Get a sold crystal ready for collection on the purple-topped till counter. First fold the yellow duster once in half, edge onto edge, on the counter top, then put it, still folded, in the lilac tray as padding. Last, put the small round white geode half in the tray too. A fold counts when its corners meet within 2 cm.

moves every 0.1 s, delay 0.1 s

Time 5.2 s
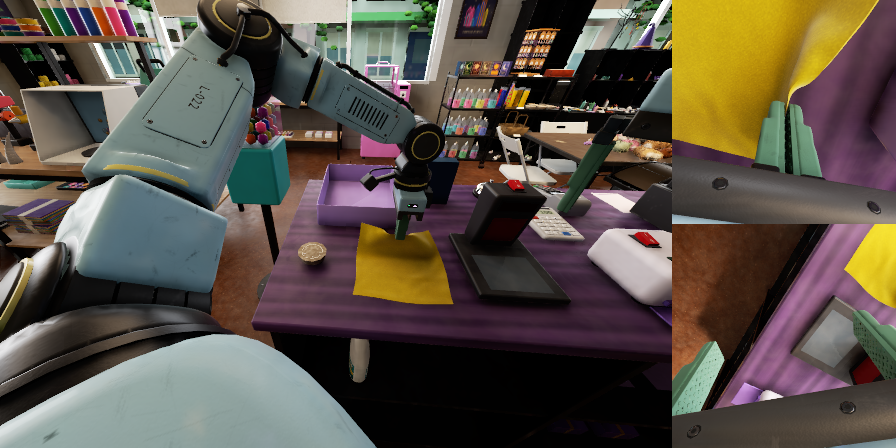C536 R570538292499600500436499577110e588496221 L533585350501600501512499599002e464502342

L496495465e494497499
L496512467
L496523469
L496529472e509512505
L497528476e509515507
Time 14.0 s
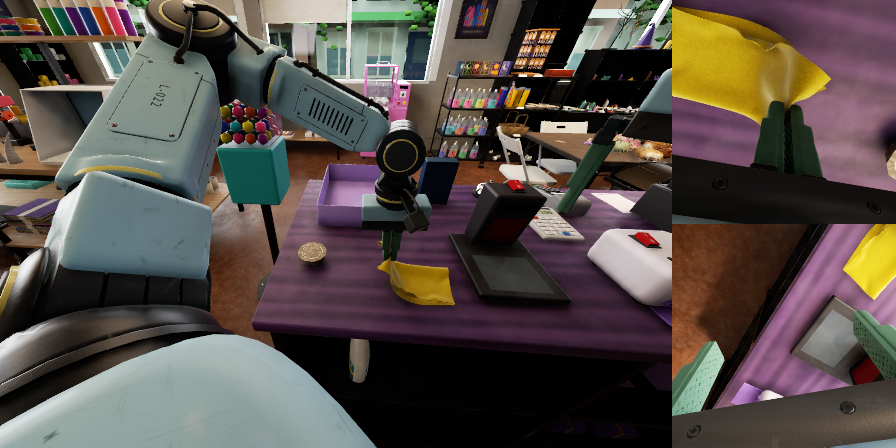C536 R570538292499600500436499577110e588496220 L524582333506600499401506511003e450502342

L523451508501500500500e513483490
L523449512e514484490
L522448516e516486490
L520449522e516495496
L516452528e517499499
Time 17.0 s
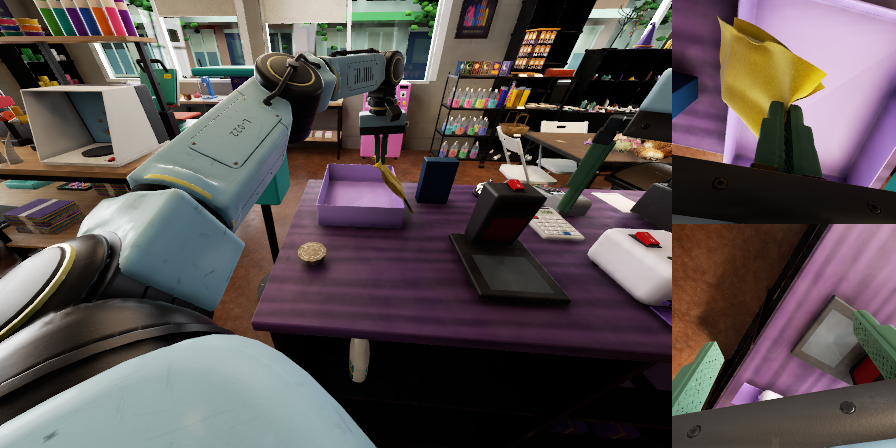C536 R570538292499600500436499577110e587496220 L525565404504600500401504509003e476516346

L468539503
L471537502
L472535501e471505504
L472533502e477503502
L473531502e481503501
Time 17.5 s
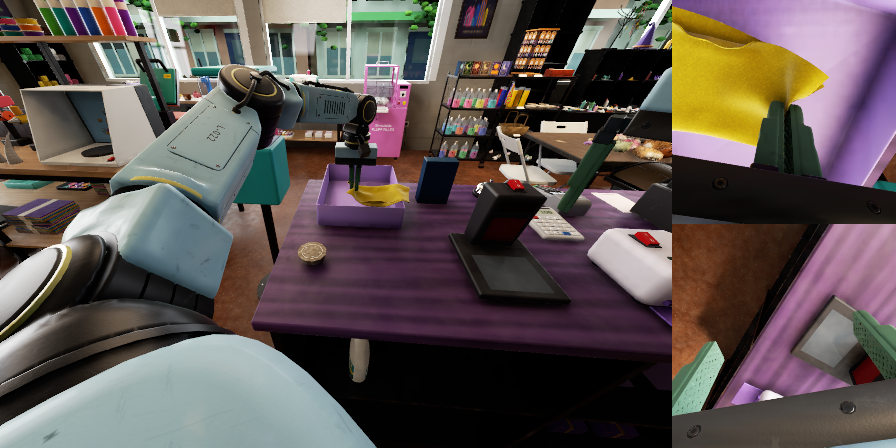C536 R570538292499600500436499577110e588496220 L508586405500600500400500509003e461520349

L474528502e483503500
L476522502e485503500
L481515501
L491508500
hold
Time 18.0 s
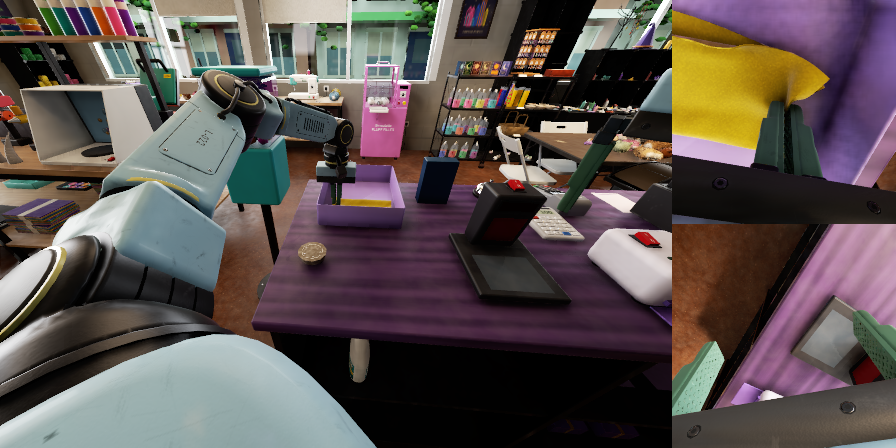C536 R570538292499600500436499577110e588496220 L496598406500600500400500509003e452522349

hold
hold
L500500500500500500514
hold
hold
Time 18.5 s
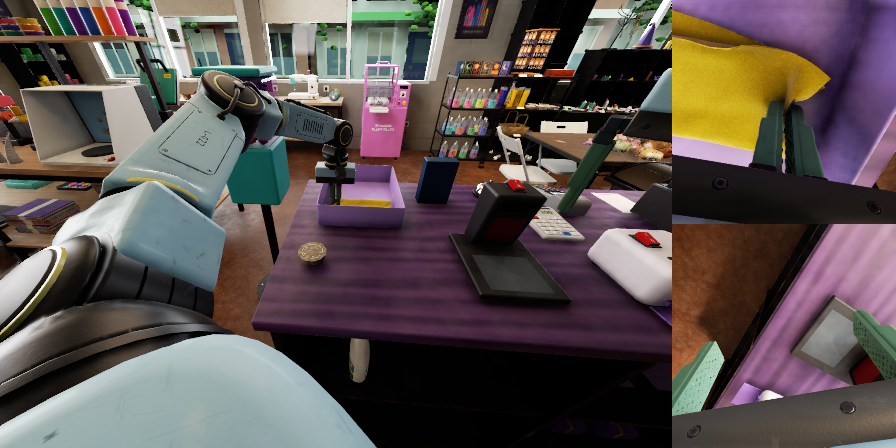C536 R570538292499600500436499577110e588496220 L496598406500600500400500509011e452522350

hold
L500499500
L501488500
L503473500500500500507
L502460497
L500453492500500500528
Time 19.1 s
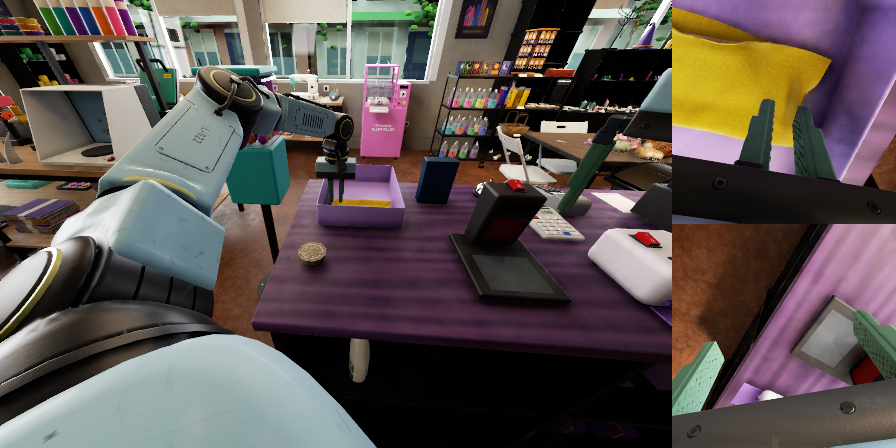C536 R570538292499600500436499577110e588496220 L497592406500600500400500509018e451520349

L495459478500501500500
L491469463500503500534
L487482451499506500500
L486492444499509500525
L486500441499511500500
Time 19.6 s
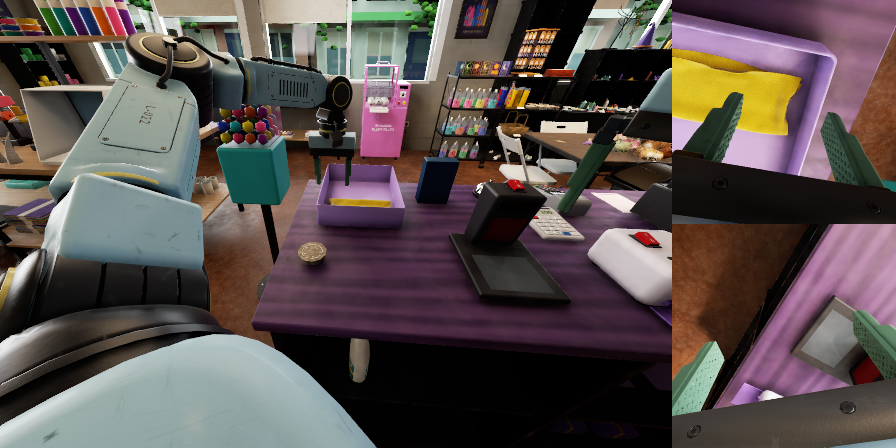C536 R570538292499600500436499577110e588496220 L493573391500600501401500514072e435511343

L486503440499511500506
L486509443499511500500
L487516447499510500500
L489521453499508501500
L490523458499507501500
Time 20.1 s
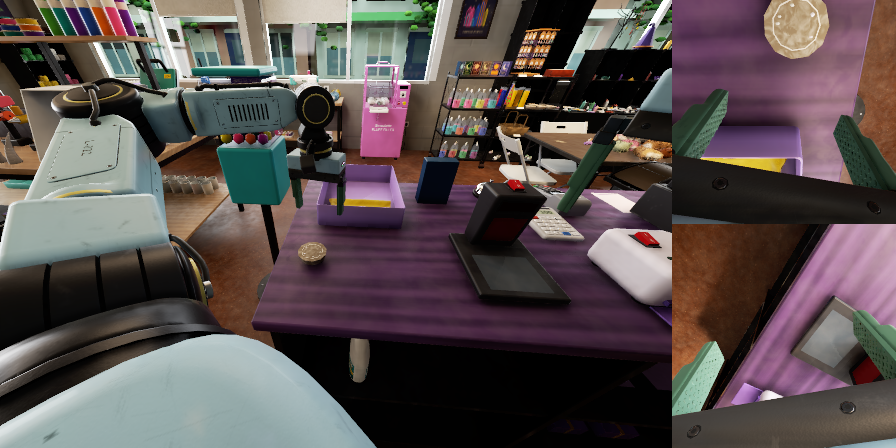C536 R570538292499600500436499577110e588496220 L485576361501600501406500533090e413526338

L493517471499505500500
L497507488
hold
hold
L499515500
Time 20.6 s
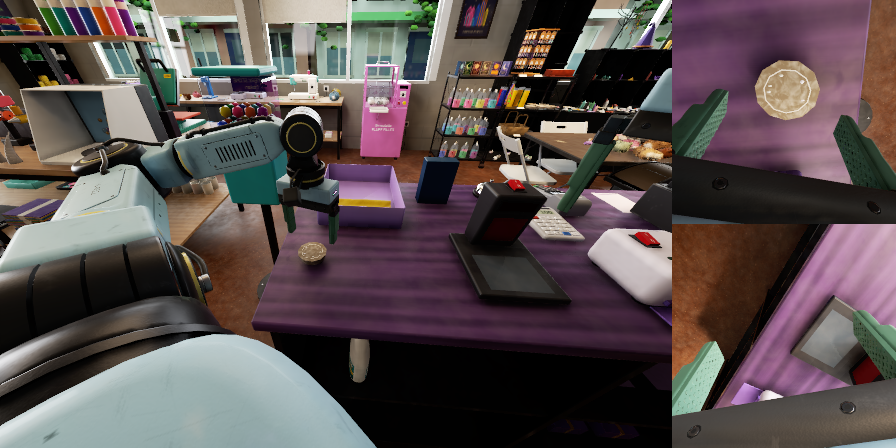C536 R570538292499600500436499577110e588496220 L482583349500600501408500539090e409543336

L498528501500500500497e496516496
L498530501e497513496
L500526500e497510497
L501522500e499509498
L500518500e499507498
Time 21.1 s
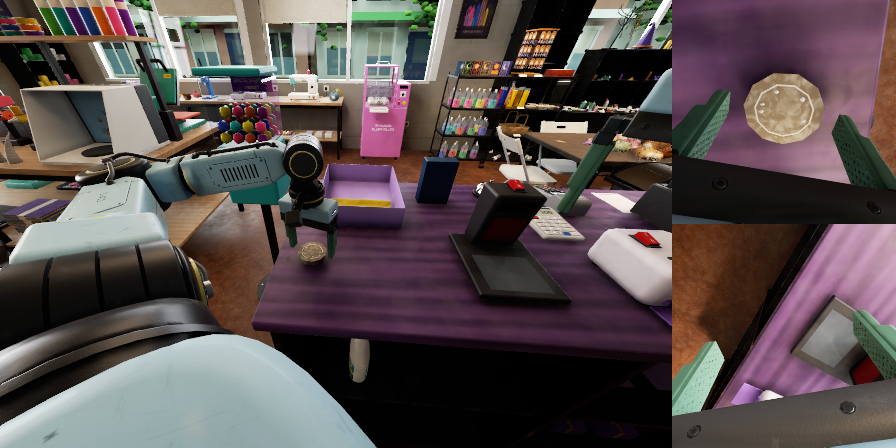C536 R570538292499600500436499577110e588496220 L481595349500600500408500539087e408549335

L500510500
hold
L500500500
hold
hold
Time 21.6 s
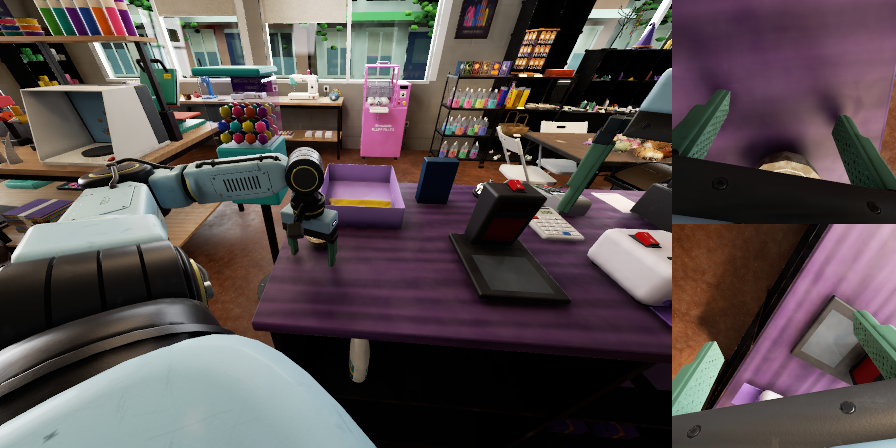C536 R570538292499600500436499577110e588496220 L481600349500600500408500539087e408551335

hold
L501498507499491500511
L503497516499482500514
L505498524500484500500
L505499528500490500500e513445509
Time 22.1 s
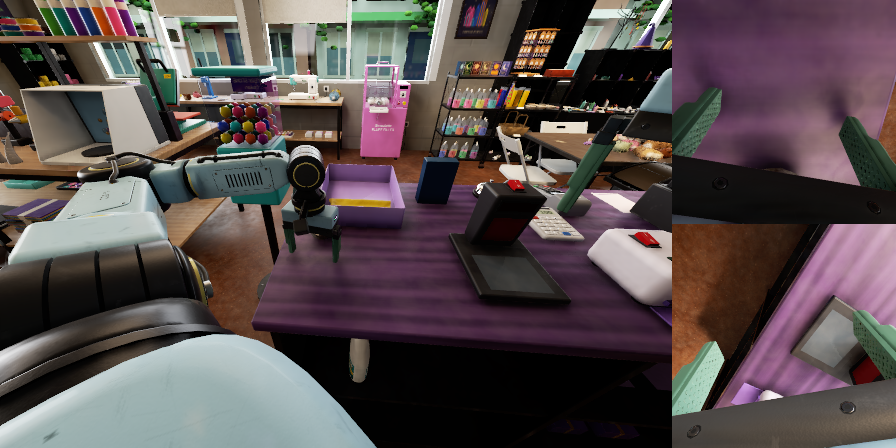C536 R570538292499600500436499577110e588496220 L482599352500600500404500527101e409546336

L504500529500495500500e518453508
L504501528500499500488e518470507
L505502525
L504502519
L502501510
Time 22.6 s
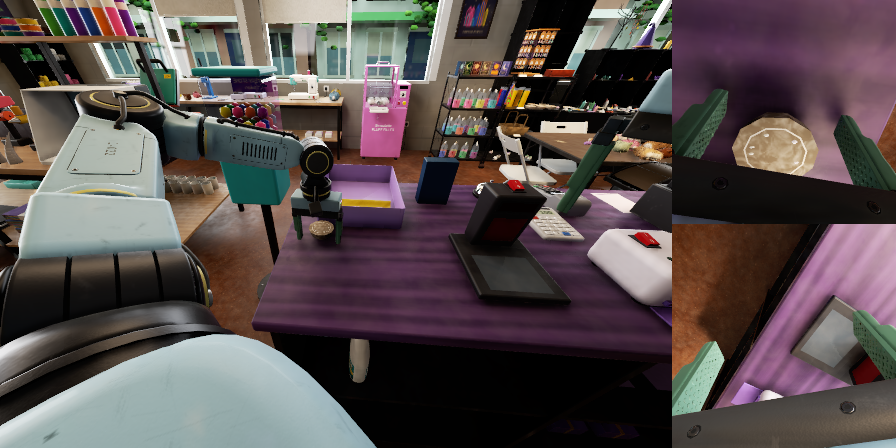C536 R570538292499600500436499577110e588496220 L485600367500600500402500518089e418525340

hold
hold
L500500500
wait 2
L501500505500500500495
L502500509500500500460
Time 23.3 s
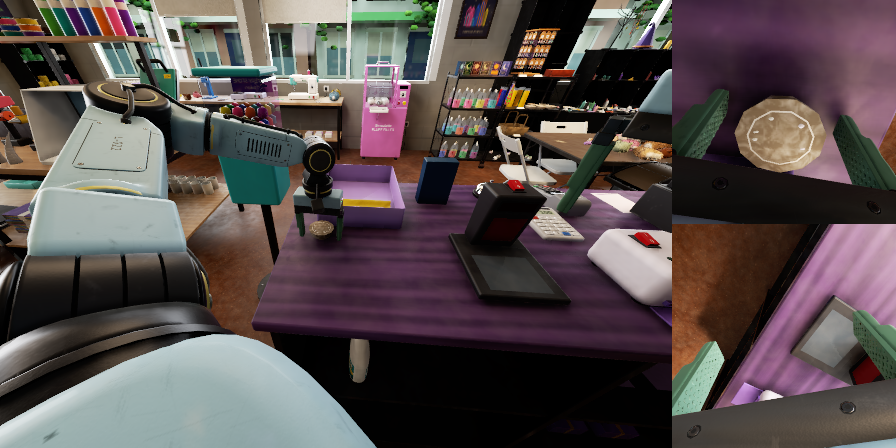C536 R570538292499600500436499577110e588496220 L485600370500600500402500518089e419523341

L502500507500500500460
L501500502500500500460
L500500500500500500490
L500498500500500500490
L500490500500500500490
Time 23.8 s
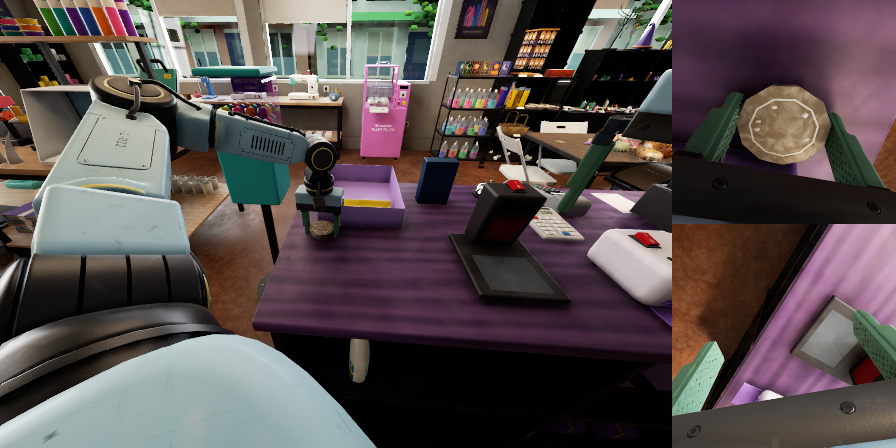C536 R570538292499600500436499577110e588496220 L486600372500600500402500518067e422522342

L500482500
L500485500
hold
hold
hold
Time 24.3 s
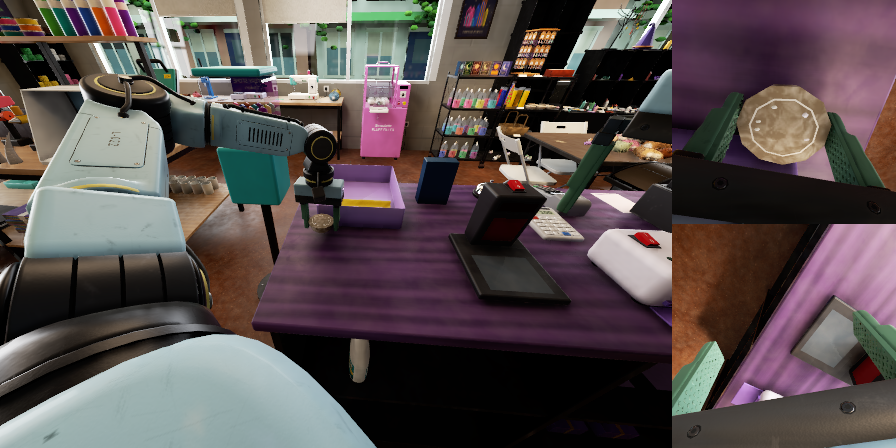C536 R570538292499600500436499577110e588496220 L486595372500600500402500518067e420521341

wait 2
L501482501
L502465503
L508459509
L514464517
L522474528
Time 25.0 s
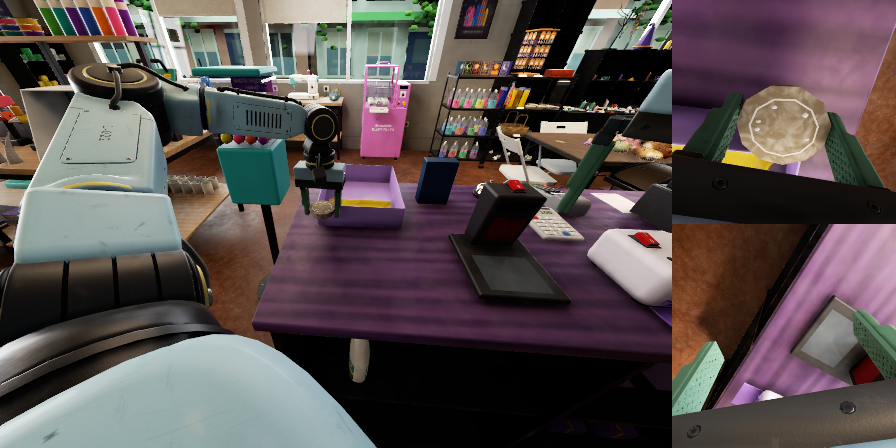C536 R570538292499600500436499577110e588496220 L488583374500600500402500518067e422516340

L529486535501499500500
L533495539501499500500
L533502540
L531510537
L527518533
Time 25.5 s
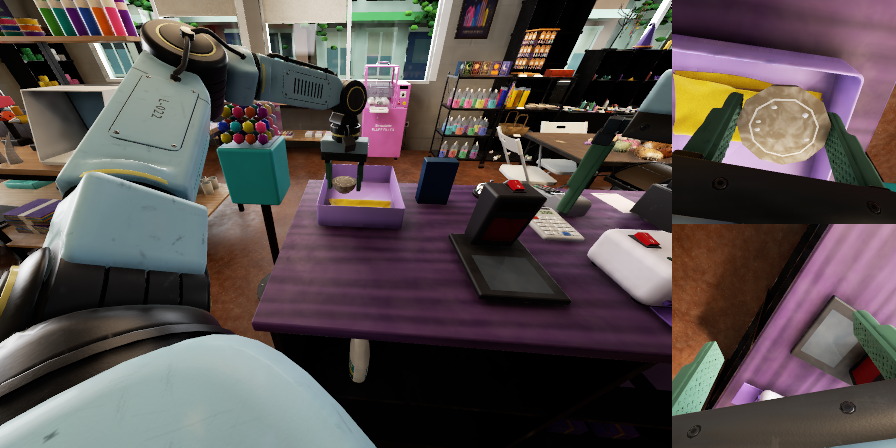C536 R570538292499600500436499577110e588496220 L503576392500600499402500518067e447508345

L520526525
L514531518
L508531512501500500500
L504529507e515513501
L502525503e516503498
